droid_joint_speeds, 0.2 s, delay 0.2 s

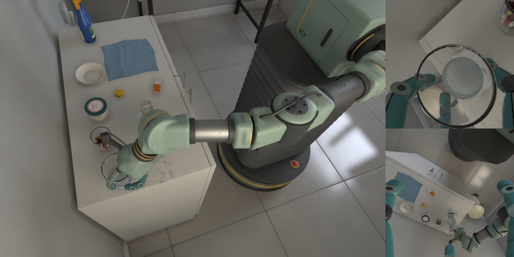R joints 160 4 -127 51 -95 164 56, 375 -78 1335, 0 0 -100, 0 100 0, 142, tips 0 -82 147, 71 41 147, -71 41 147. L joints 91 16 -95 34 -113 68 -98, 797 222 864, 50 -4 -86, -16 -99 -5, 62, tips 0 60 151, 19 -22 149, -19 -21 149. Torso joints 255. Camera 725 486 1508, -22 -47 -86, -94 33 6

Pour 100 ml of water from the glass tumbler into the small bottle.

[0.00, 0.00, 0.00, 0.00, 0.00, 0.00, 0.00, 0.00, 0.000, 0.000, 0.000, 0.000, 0.000, 0.000, 0.000, 0.000, 0.000, -0.01, 0.00, 0.00, 0.00, 0.00, -0.01, 0.00, 0.66, 0.000, 0.000, 0.000, 0.000, 0.000, 0.000, 0.000, 0.000, 0.000, 0.000]
